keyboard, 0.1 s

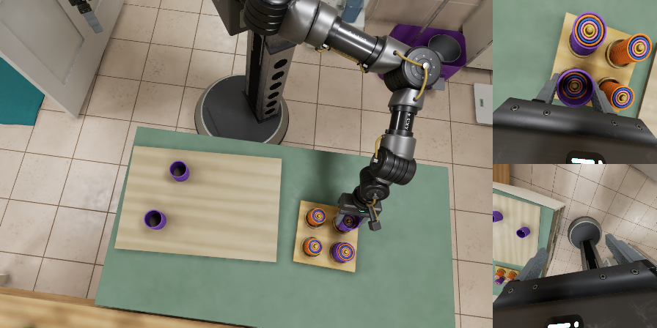R -364 673 591, 0 100 0, -41 0 91, 110. L 349 1023 115, -5 92 -38, -99 -1 12, 56. Camera 1101, 3 96 28, 100 -3 0

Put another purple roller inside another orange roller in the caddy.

L> f6 x10
